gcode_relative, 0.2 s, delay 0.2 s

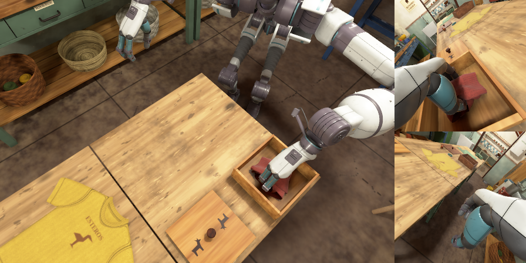R 681 -340 162, 0 0 -100, 98 -22 0, 60, tips 21 18 153, 30 98 155, 6 98 154. L 859 289 30, 2 -1 -100, -93 38 -2, 41, tips 22 -33 152, 30 -92 154, 6 -96 154. Camera 1263 168 855, -46 -19 -87, -45 89 4

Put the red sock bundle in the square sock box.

T1 G91 G1 X0.0 Y0.1 Z0.0 A0.0 B0.0 C0.0 S60.6
T2 G91 G1 X-0.1 Y0.1 Z0.0 A0.0 B0.0 C0.0 S36.1
T2 M100 (thumb) -0.5 4.1 0.2
T2 M100 (index) 0.0 -1.0 0.2
